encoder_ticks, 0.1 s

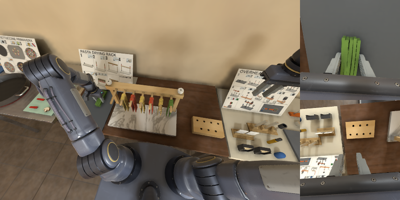R joints 64 6 56 81 -25 92 -9, 386 -399 372, 0 0 -100, 0 100 0, 30. L joints 26 42 -13 87 -12 41 -28, 447 468 26, 0 0 -100, 2 100 0, 41. Torso joints 530. Base. Camera 43 11 732, 55 9 -83, 16 -99 0
2776,2122,2691,2974,1762,3096,1941,30,2339,2521,1899,3043,1916,2513,1731,41,530,0,0,2048

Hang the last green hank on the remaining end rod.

2776,2122,2691,2974,1762,3096,1941,30,2339,2520,1899,3043,1916,2513,1731,33,530,0,0,2048
